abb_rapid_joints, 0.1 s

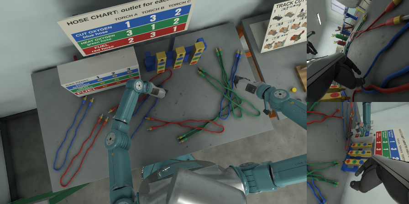R joints 7 130 -24 126 28 4 32, 450 -396 253, 57 -30 -77, 47 88 0, 9, tips 15 29 124, 15 63 125, 6 44 74. L joints 64 2 -58 44 93 -70 -115, 545 -45 31, 31 -33 -89, 64 76 -6, 6, tips 15 -32 125, 15 -62 126, 6 -44 75. Torso joints 348. Base. Camera 264 85 1274, 18 -5 -98, -26 -96 0
T_ROB_R: MoveAbsJ [6.6,130.4,-24.1,125.9,27.7,3.6,31.7], vmax, fine, tool0;
T_ROB_R: g_MoveTo 9.4;
T_ROB_R: Set_thumb [15.1,29.1,124.2];
T_ROB_R: Set_index [15.2,63.2,125.0];
T_ROB_R: Set_middle [6.2,43.8,74.4];
T_ROB_L: MoveAbsJ [64.2,2.3,-57.6,43.8,93.5,-70.3,-114.6], vmax, fine, tool0;
T_ROB_L: g_MoveTo 5.8;
T_ROB_L: Set_thumb [15.1,-32.0,124.6];
T_ROB_L: Set_index [15.3,-61.7,125.8];
T_ROB_L: Set_middle [6.4,-43.9,74.6];
Set_torso [348.2];
Set_base [0.0,0.0,0.0];

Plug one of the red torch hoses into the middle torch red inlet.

T_ROB_R: MoveAbsJ [6.6,130.4,-24.1,126.0,27.7,3.5,31.7], vmax, fine, tool0;
T_ROB_R: g_MoveTo 9.7;
T_ROB_R: Set_thumb [15.2,29.0,124.2];
T_ROB_R: Set_index [14.9,63.9,125.1];
T_ROB_R: Set_middle [6.1,43.6,74.4];
T_ROB_L: MoveAbsJ [63.6,0.7,-57.3,39.7,93.4,-69.5,-117.9], vmax, fine, tool0;
T_ROB_L: g_MoveTo 5.6;
T_ROB_L: Set_thumb [14.8,-31.2,124.6];
T_ROB_L: Set_index [15.2,-61.5,125.8];
T_ROB_L: Set_middle [6.3,-44.1,73.9];
Set_base [0.0,-0.1,0.0];
